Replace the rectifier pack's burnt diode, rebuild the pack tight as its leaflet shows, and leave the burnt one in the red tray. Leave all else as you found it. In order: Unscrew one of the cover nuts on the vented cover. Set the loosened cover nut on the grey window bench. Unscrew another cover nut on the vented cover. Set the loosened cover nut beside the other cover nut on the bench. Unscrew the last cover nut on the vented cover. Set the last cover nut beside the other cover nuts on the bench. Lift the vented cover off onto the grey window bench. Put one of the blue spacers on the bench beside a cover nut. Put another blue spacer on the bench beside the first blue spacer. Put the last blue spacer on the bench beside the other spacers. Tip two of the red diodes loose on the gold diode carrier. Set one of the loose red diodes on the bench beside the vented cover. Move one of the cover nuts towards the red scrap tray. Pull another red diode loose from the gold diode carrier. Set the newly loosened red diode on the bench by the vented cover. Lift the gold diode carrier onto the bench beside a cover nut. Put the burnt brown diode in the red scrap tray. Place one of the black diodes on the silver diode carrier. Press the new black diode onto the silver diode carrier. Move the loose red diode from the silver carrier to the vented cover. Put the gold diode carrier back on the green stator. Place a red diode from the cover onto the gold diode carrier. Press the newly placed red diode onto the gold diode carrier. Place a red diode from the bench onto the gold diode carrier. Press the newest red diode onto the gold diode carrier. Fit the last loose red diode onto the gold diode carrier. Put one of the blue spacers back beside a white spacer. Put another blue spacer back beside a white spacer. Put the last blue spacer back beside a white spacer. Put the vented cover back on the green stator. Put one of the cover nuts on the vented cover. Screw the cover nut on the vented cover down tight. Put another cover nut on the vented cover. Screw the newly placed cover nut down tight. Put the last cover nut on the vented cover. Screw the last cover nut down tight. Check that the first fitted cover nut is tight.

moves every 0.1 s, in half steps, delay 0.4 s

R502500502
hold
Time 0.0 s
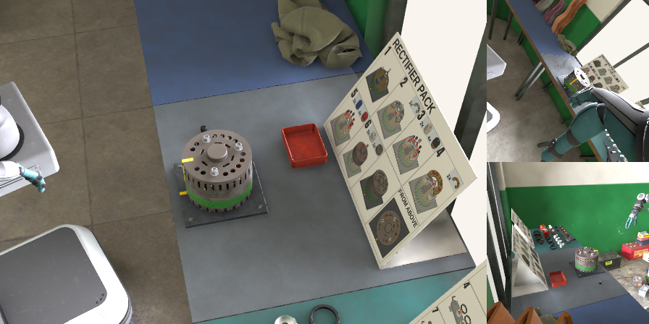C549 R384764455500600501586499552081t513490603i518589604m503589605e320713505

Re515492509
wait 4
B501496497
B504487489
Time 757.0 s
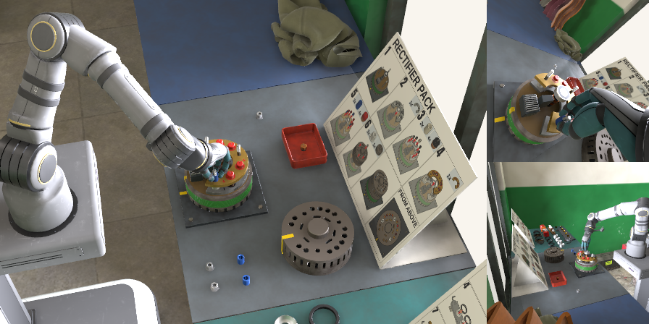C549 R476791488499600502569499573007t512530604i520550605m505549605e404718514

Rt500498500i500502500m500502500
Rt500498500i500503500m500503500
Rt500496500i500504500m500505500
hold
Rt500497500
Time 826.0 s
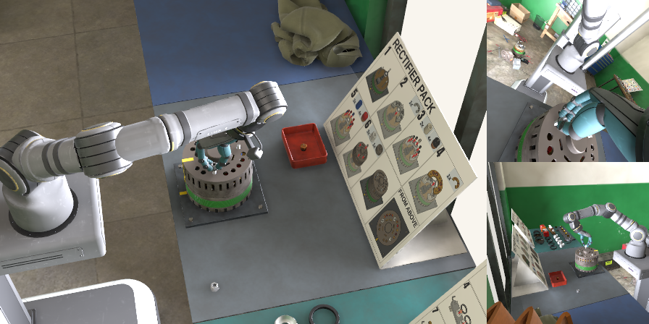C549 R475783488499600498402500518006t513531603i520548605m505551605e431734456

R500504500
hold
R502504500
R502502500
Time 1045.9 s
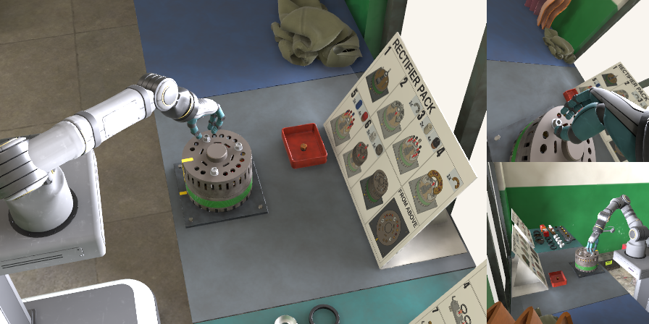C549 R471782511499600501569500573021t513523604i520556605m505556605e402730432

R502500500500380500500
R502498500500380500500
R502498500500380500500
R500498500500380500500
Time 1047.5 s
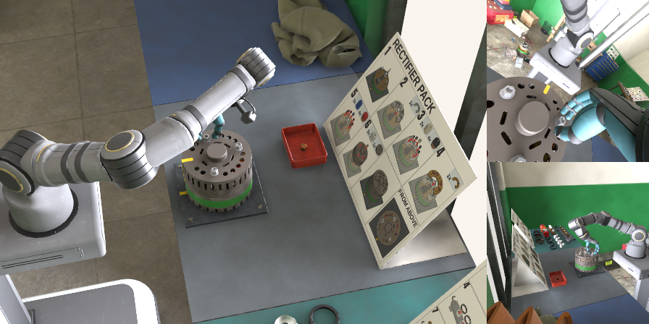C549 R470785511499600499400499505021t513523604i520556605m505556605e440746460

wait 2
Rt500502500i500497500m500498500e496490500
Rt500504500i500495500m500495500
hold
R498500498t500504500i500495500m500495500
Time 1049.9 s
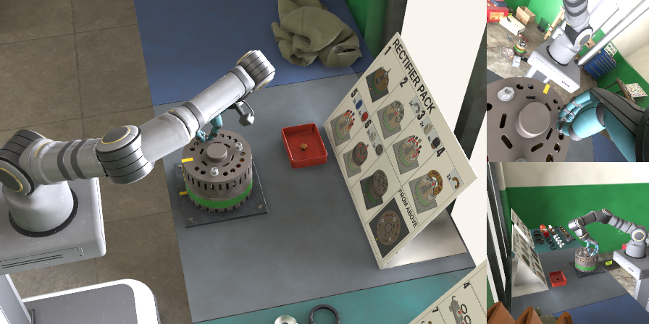C549 R470786511499600499401499513005t513530604i520547605m505549605e438742460

R500498500500570500500
R500498500500570500500
R500498500500570500500
R500498500500570500500
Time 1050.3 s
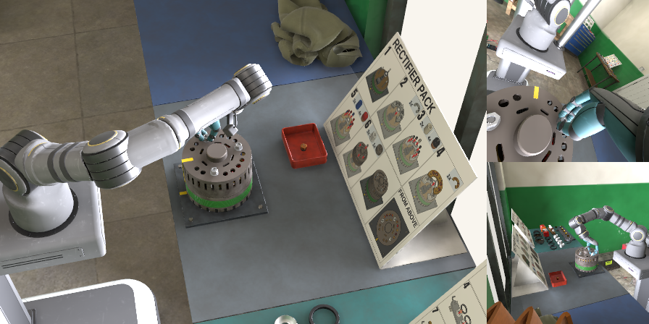C549 R470786512499600499414500550005t512530604i520547605m504549605e433738453

R500498500500568500500
R500498500500568500500
R500498500500568500500
R500498500500570500500t503517494m500490494
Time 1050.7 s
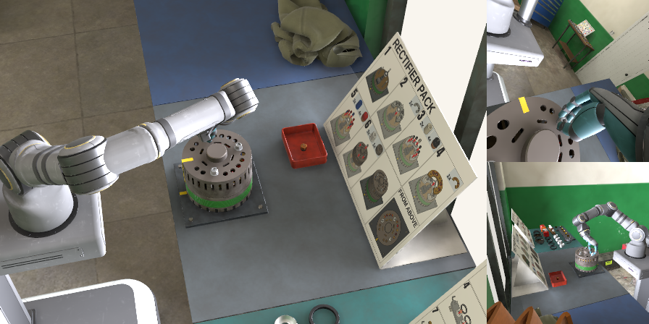C549 R470786512498600499444500583005t512530603i520547605m504549605e424733446

R500498500500570500500
R500498502500568500500
R500498502500568500500
R500498500500568500500t503516494i498494498m500490495e440456538
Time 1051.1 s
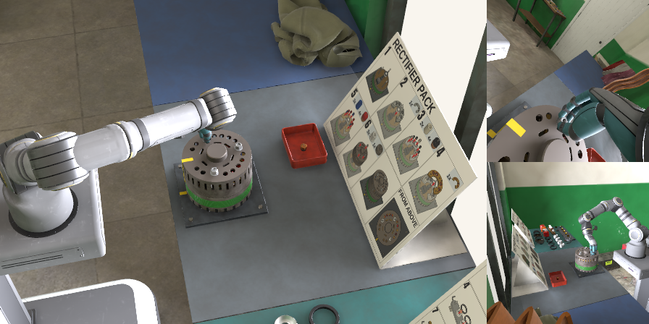C549 R471786512498600500486500599005t512530603i520547605m504549605e413725443

R500498500500570500500
R500496500500570500500t503515494m500492496
R500498502500568500500t502513495
R500498502500568500500m500493496
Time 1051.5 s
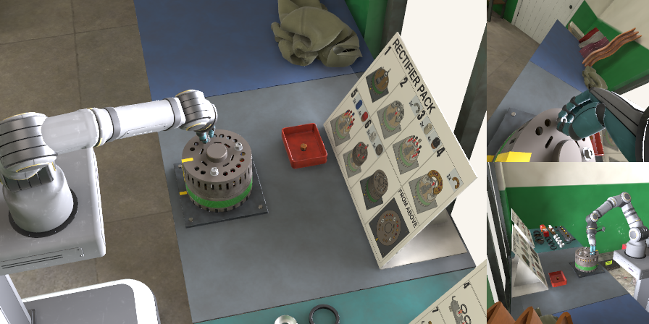C549 R471786512499600501530500595005t512530604i520546605m505548604e401717447

R500498502500568500500t502512496i499494498
R500498502500570502500t502511496e466484560
R500500502500570502500
R500500502500570502500
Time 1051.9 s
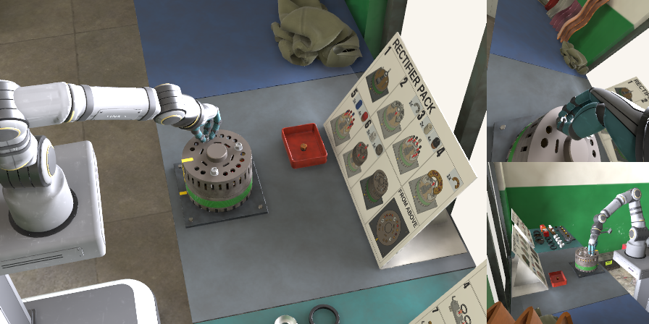C549 R471786511500600501568499573005t512530604i520547605m505548605e390709458

R500498500500568500500t503513495m500492496
R502498500500568500500t503515495i498493497m500491496
R502498500498570498500t504516494i498492497m500490496
R502498500498570498500i497491496m500489495
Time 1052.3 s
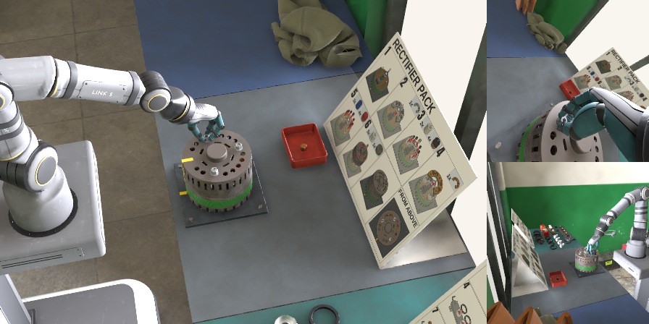C549 R471786511499600502593500536005t512530604i520547605m505549605e383705470

R502498500498570500500t504517494m500490496
R502498500500570500500t503516494
R502498502500570500500
R502498500500570500500t503514495i498492497m499492496
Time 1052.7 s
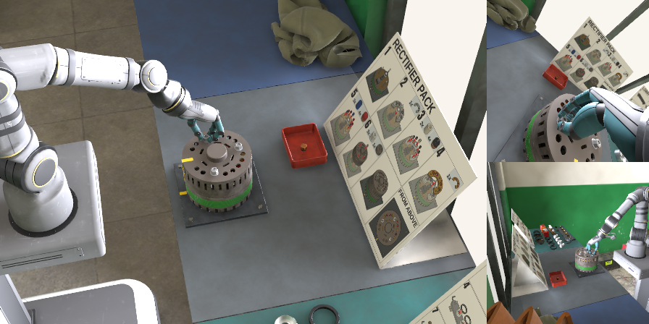C549 R471786511500600501599500487005t512531604i521547605m505549605e385704476

R502498500500570500500t503513495i498493497e512510581
R502498500500570500500t501510496m499494497
R500496500498572498500i499494498m500494498
R500496500498574498500t501514495i498492497m500493497
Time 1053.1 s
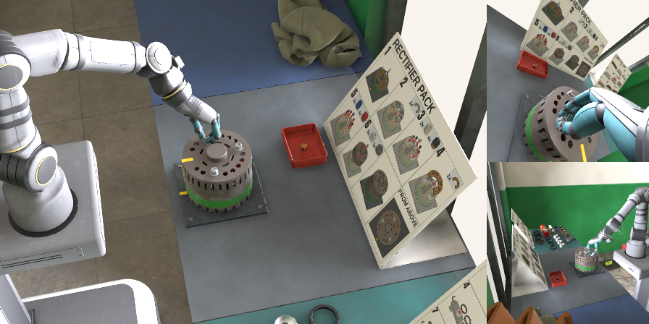C549 R471786510501600501587500450005t512530604i520547605m506548605e388704483

R500496498500570500500t502515494i498491497m500492497
R502496498500570500500t502514495
R502496498500570500500t501511496i498492497m500493497e532536557
R502498498500568500500t500509497i499494498m500495498
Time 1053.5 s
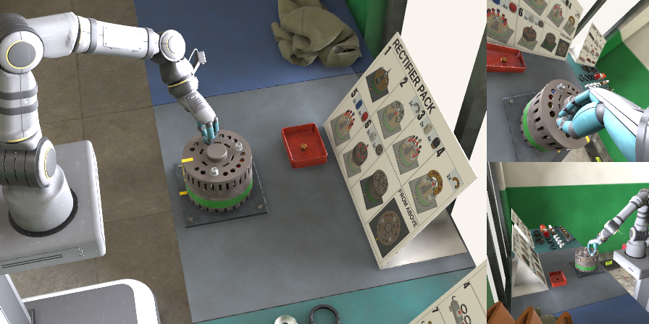C549 R471786510501600501557500418001t513533603i520547605m505547604e390707498

R500498498500568500500t500506498i499496498m500496498
R500498498500568500500t500503499i499497499m500497499
R500498498500570500500t500502499i499498499m500498499e547534523
R500498498500570500500t500501499m500499499
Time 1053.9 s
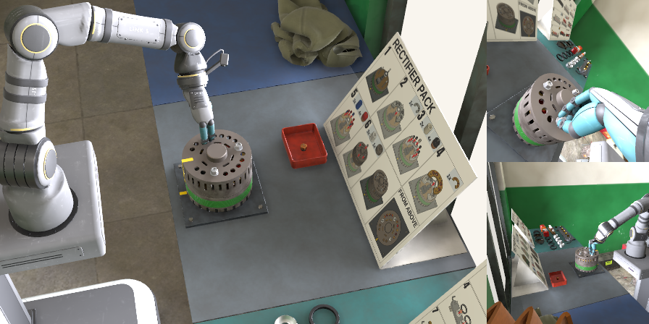C549 R470786510501600499515499401001t514533603i520547605m505547605e394714512

R502498498500566500500t500501500i500499500
R500498500500556500500
R500498500502542500500t501504499i499498499m500497499
R500500498502524500500i499497499
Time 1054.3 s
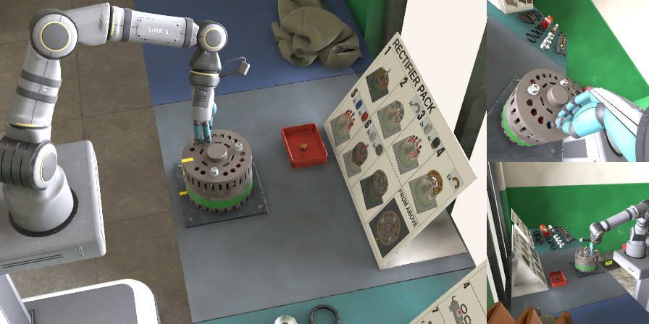C549 R470786510501600499471499404003t514532604i520547605m505547605e402720519

R500500498t501502499
hold
R502498500500500500500
hold
